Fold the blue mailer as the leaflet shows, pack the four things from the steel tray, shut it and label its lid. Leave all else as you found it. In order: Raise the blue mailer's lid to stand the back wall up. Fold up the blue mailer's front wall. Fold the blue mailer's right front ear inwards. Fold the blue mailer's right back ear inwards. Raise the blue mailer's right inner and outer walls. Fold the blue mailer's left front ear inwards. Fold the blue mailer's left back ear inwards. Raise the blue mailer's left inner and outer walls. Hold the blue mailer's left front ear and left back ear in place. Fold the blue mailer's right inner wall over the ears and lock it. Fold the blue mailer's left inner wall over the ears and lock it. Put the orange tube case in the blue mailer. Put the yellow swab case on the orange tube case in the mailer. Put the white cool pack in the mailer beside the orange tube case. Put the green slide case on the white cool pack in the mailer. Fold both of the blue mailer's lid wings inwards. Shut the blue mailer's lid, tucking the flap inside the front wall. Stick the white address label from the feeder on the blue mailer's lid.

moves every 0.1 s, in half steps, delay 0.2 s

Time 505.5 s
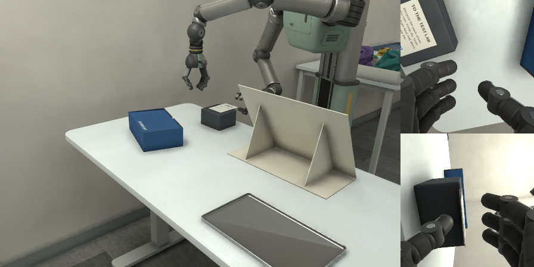C523 R551632662434496425503400503032t500475645i523524647m500524647r477524647e592597780 L499607646500600500407500464024t500521645i523480647m500480647r477480647e560510612

R500498500
hold
hold
hold
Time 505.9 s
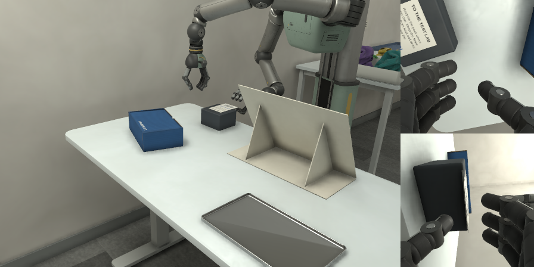C523 R548633665427500431500400500032t500475645i523524647m500524647r477524647e594598779 L498607646500600500407500464024t500521645i523480647m500480647r477480647e560510612

R504498496
hold
R502498498
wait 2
R494498492t500503500i500497500m500497500r500497500
R483498487t500504500i500495500m500495500r500495500
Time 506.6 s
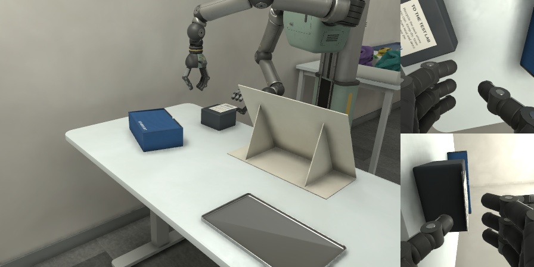C523 R548633664427500431500400500032t500475645i523524647m500524647r477524647e594598779 L498607646500600500407500464024t500521645i523480647m500480647r477480647e560510612

R479500485t500504500i500495500
R481500485t500504500i500495500m500495500r500495500
R483500483t500501500i500499500m500499500r500499500
R483500485t500508498i500496499m500496499r500496499
